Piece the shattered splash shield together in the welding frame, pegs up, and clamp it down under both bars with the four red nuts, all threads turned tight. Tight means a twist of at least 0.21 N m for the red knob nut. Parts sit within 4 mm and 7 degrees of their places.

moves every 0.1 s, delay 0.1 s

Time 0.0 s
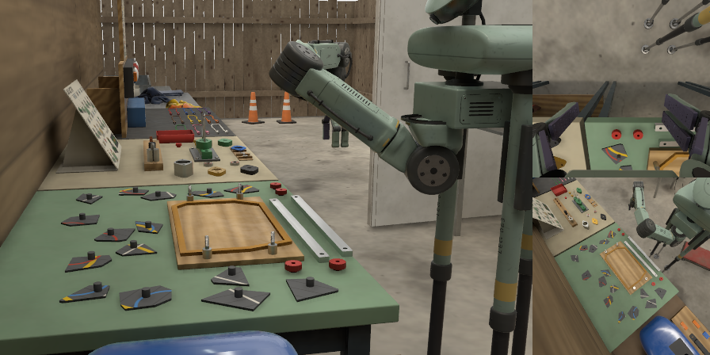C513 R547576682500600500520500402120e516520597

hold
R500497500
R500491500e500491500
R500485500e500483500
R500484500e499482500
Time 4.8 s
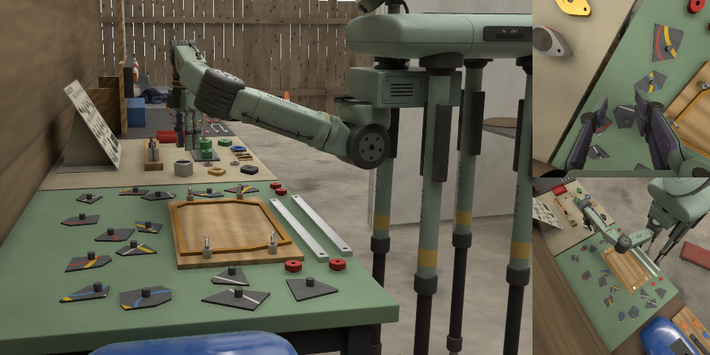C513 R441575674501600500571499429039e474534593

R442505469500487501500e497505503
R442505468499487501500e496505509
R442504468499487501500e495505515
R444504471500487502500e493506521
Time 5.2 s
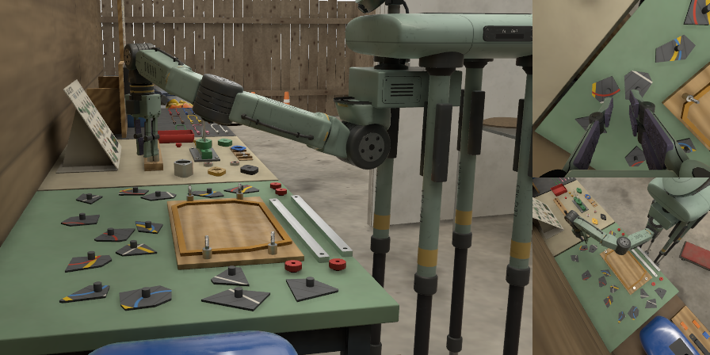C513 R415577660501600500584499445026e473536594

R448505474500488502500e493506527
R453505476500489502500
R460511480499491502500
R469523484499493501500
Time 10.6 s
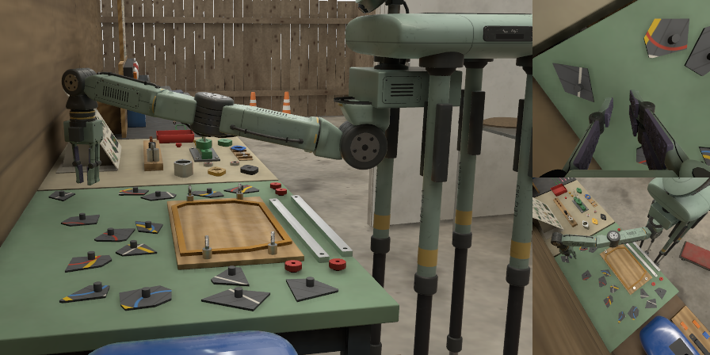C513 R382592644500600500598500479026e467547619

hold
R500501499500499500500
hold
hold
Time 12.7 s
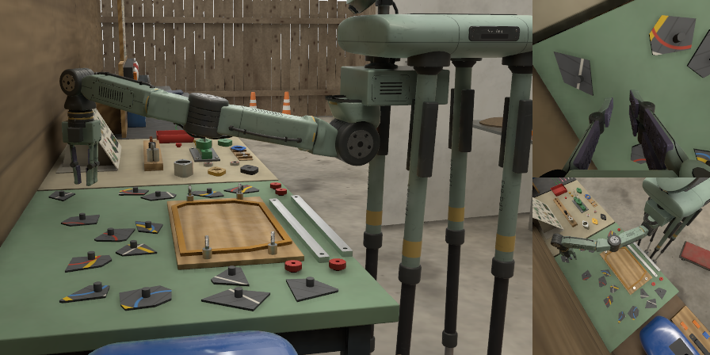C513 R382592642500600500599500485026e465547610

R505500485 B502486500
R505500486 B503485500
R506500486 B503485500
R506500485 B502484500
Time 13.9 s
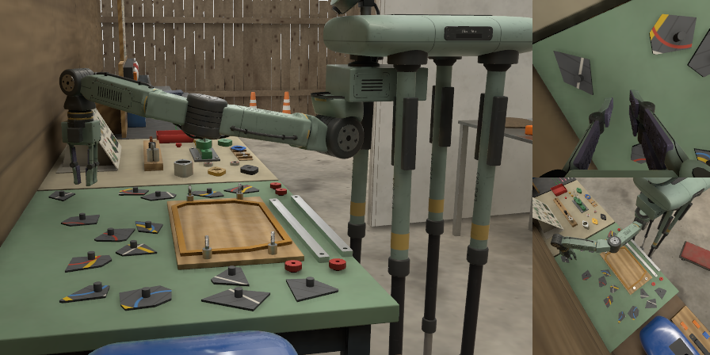C513 R382592642500600500599500485026e464547608

R506499484 B503483500
R506500485 B503484500
R505501485 B503484500
R506500484 B502484500
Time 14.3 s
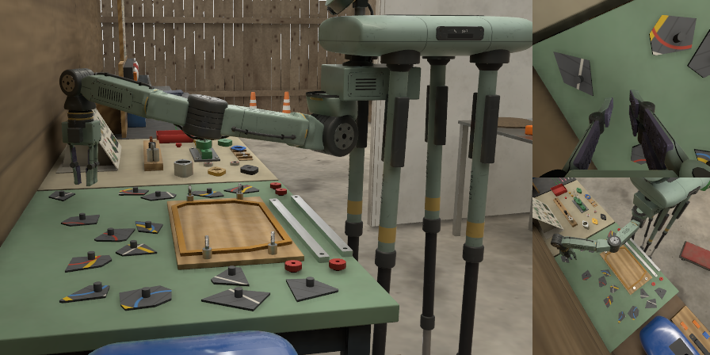C513 R382592642500600500599500485026e465548609

R506500486 B502485500
R505500487e506497491 B502486500
R505500487 B503486500
R505500487 B503487500
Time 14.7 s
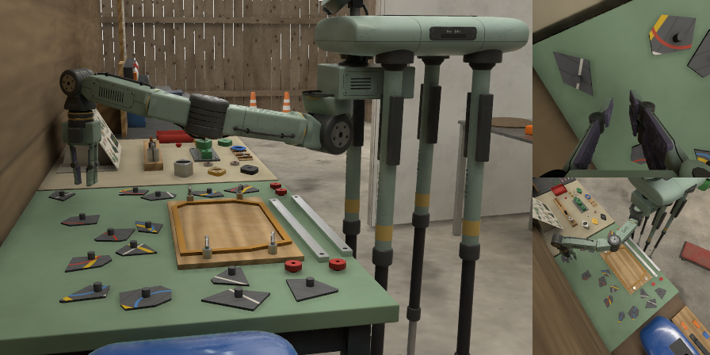C513 R382592642500600500599500485026e465548611

R504500489 B502488500
R504500488 B502488500
R504499489 B502488500
R504500490 B502489500
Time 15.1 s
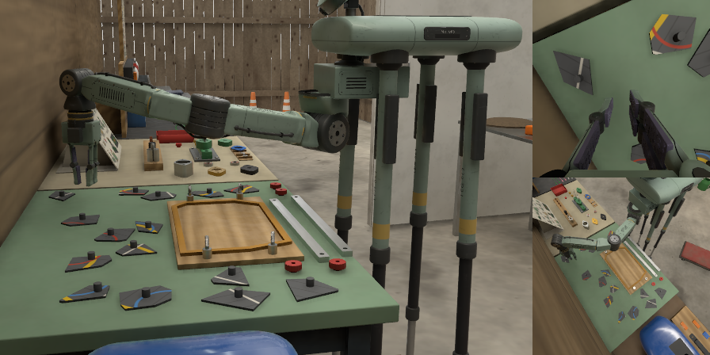C513 R382592642500600500599500485026e466548612

R504500491 B501491500
R503500491 B501492500
R503500493 B501492500
R502500494 B501493500
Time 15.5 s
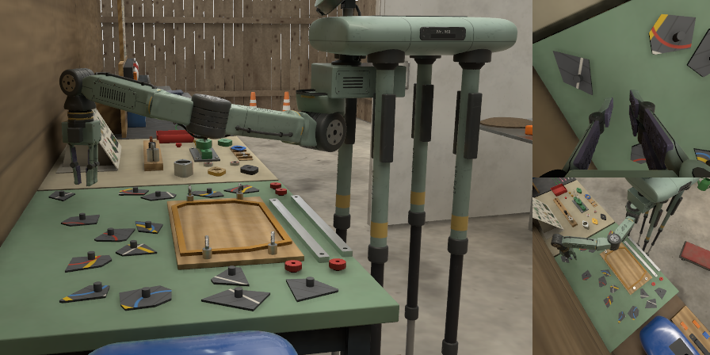C513 R382592642500600500599500485026e466548614

R502500495 B501494500
R502500495 B501495500
R501500497 B501496500
R500500498
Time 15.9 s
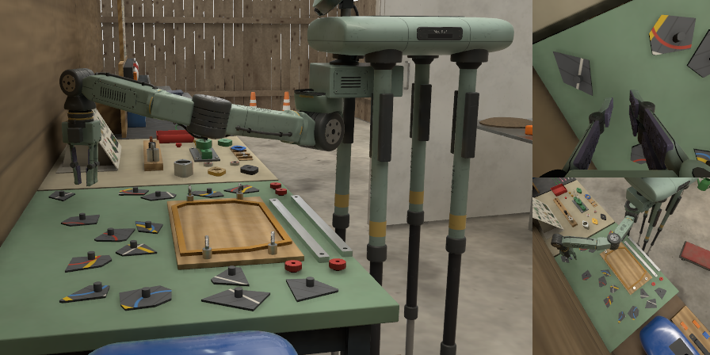C513 R382592642500600500599500485026e466548615

R500500498 B500499500
hold
hold
hold
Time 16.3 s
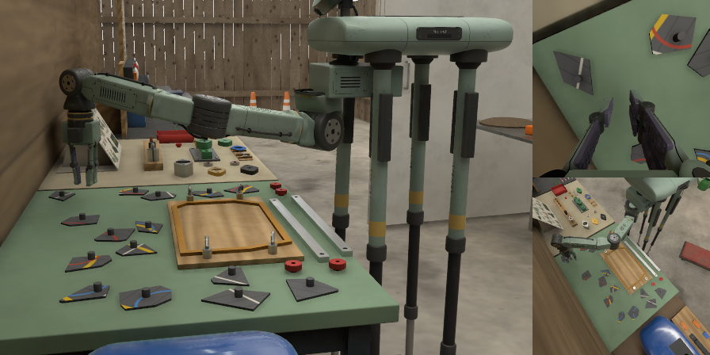C513 R382592642500600500599500485026e466548615

R497500501
R491500503
R480500507
R470500510
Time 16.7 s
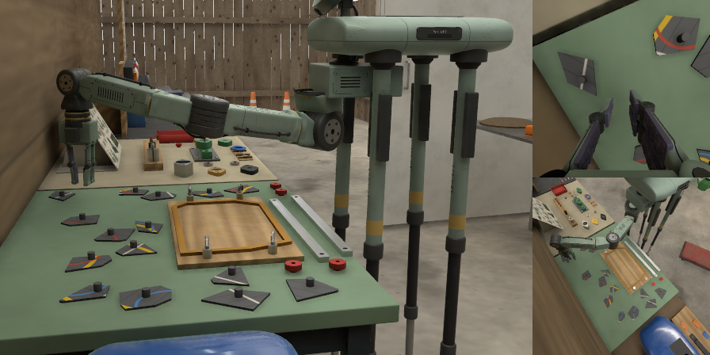C513 R379592643500600500599500485026e465548617

R464500512
R465500512
R476500509
R487500505
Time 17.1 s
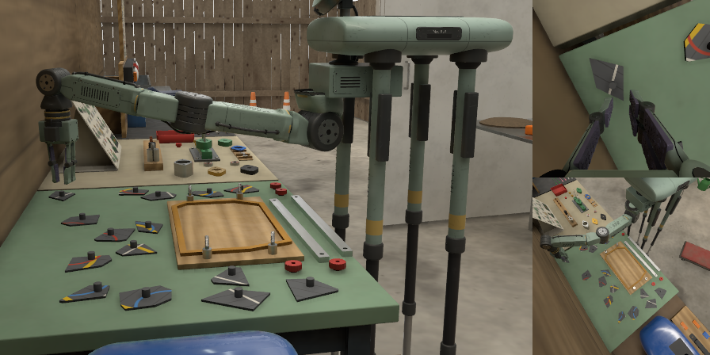C513 R365592648501600501599499485026e453548636

hold
hold
R499500500
hold
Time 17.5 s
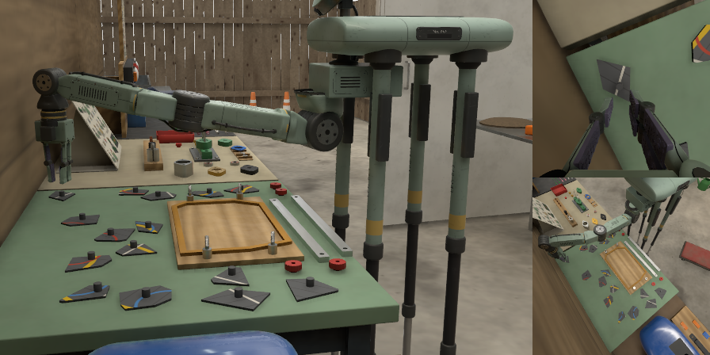C513 R363592648500600500599500485026e451548642

hold
R501506504
R501514509
R501519511
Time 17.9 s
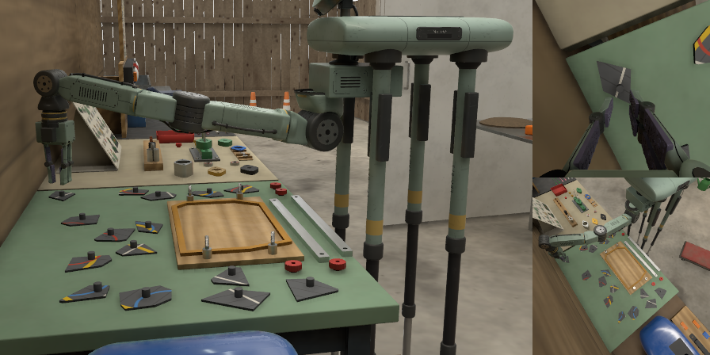C513 R363594650500600500599500485026e451549641

R502520510
R501517505e502506494
R500514502
R500508500
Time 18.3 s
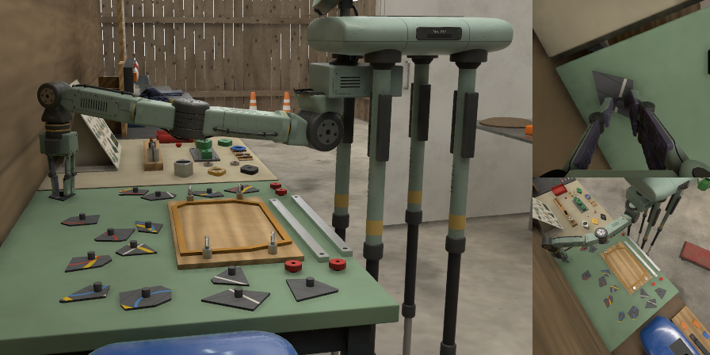C513 R363601653500600500599500485026e452553639

hold
hold
R500501500500500500490
R500501500500500500490
R500501500500500500490
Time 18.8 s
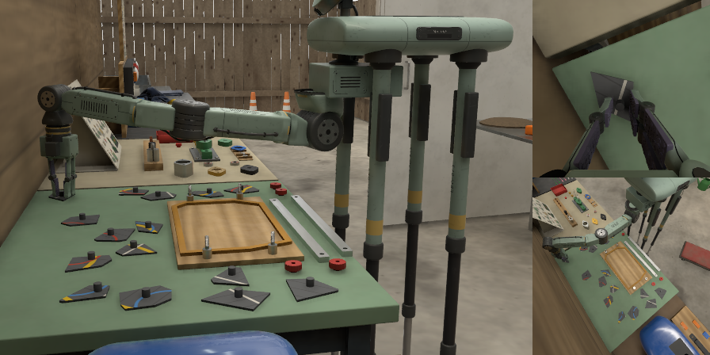C513 R363603653500600500599500485025e452553638

R500501500500500500478
hold
hold
hold
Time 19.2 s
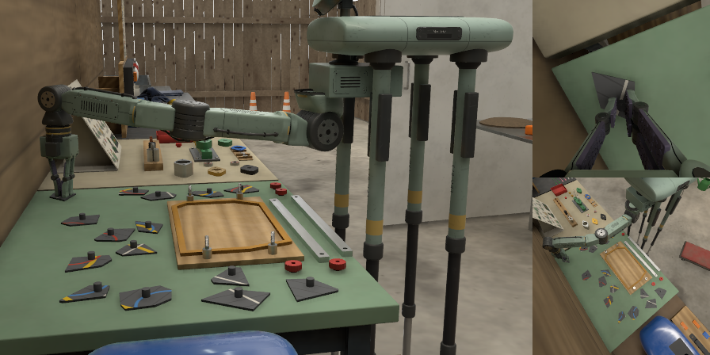C513 R363603653500600500599500485012e452553638

hold
hold
hold
R500495499
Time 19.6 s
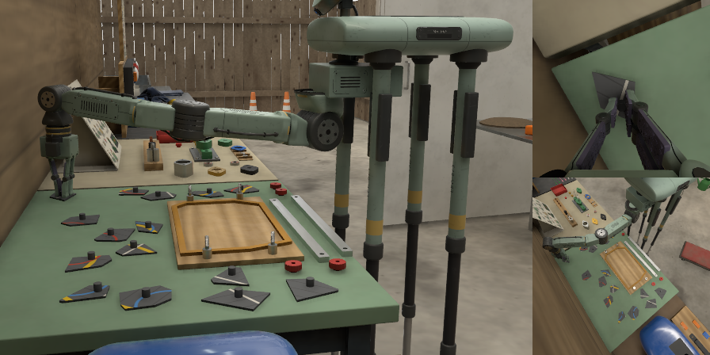C513 R363603653500600500599500485012e452553638

R500485499
R503474499500503500500
R510466498500507500500
R523467494500516500500
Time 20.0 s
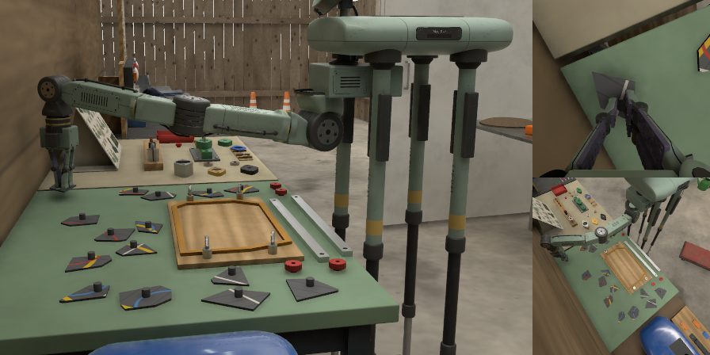C513 R364595653500600500598500482012e452551638

R540475489500527499500e527486453
R551486485500534499500e536493444
R558494483500539499500e541498444
R560499483501541498500e545493451
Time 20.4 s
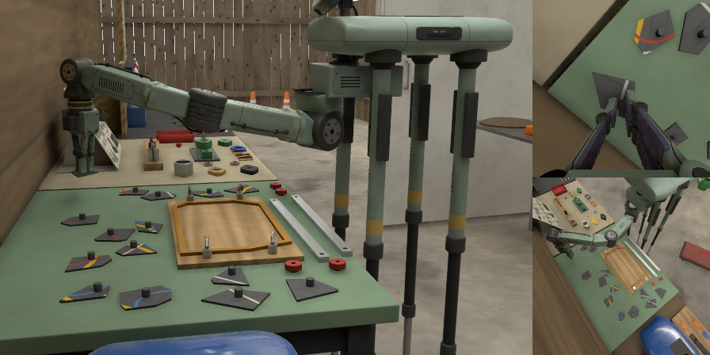C513 R382585648498600499582501443012e463545620

R561501483501542497500e547493457
R562500483500543498500e548497461
R561500484500542498500e551495466
R562501483501543498500e553497470
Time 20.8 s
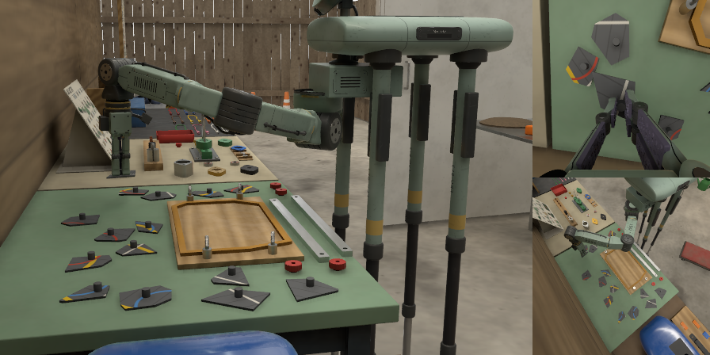C513 R409585640498600499532500405012e484543600

R562501483501543498500e555499474
R562500483500543498500e557498478
R561500483500542498500e559496483
R562501483500543498500e562500486
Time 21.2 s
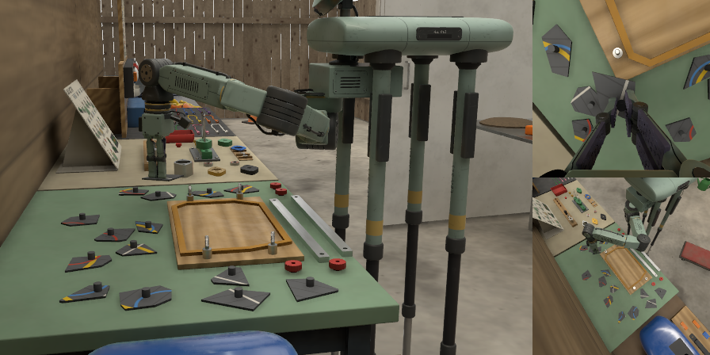C513 R436585633499600499470499405012e509542588

R562500483500543498500e564503490
R562500483500543499500e569499497
R562500483501542499500e572495505
R559500484501540498500e570497510
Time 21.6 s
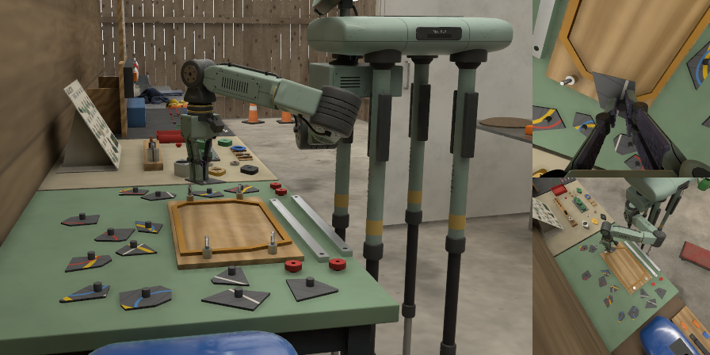C513 R462585625498600499419498442012e538542584

R556501485500539498500e567501514
R545506488500532499500e554505515
R530514492501521499500e535512510
R515519496501511499500e517517503
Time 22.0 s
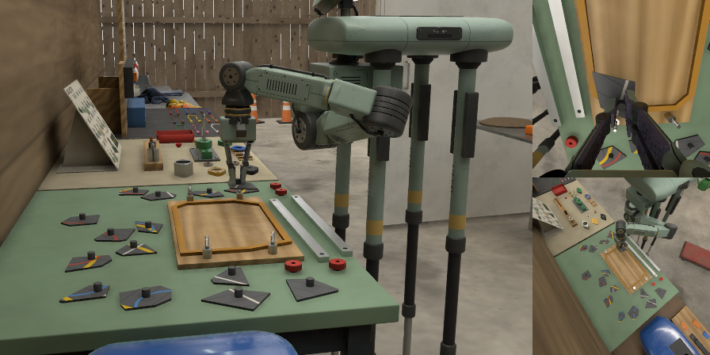C513 R484587620499600500401499489012e566542589

R506520498500505499500
R501515499
R500506500
hold
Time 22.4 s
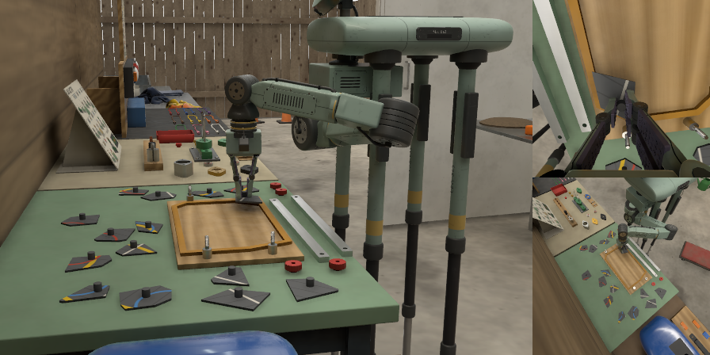C513 R486594619500600500400500496012e571549590

R500500500
hold
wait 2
R500503500
R499506500500499500500
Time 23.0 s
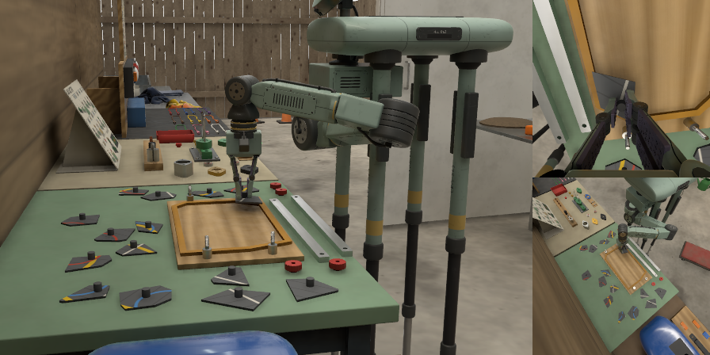C513 R487595619500600500400500496012e571549590

R499508500
R500508500
R500508500
R500506500
